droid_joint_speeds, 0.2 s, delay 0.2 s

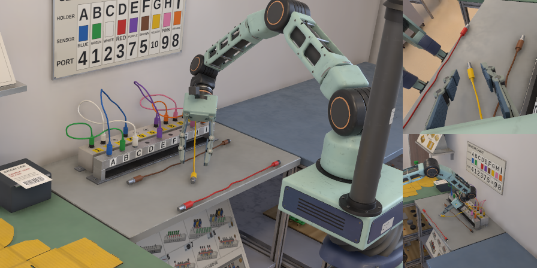R joints 24 64 17 73 12 81 34, 490 10 61, -45 55 -70, 77 64 0, 54. Torso joints 352. Base. Camera -614 1305 855, 59 -70 -39, -74 -67 9

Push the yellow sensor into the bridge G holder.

[0.01, 0.03, -0.01, 0.08, 0.02, -0.11, 0.00, 0.83, 0.000, 0.000, 0.000, 0.00]
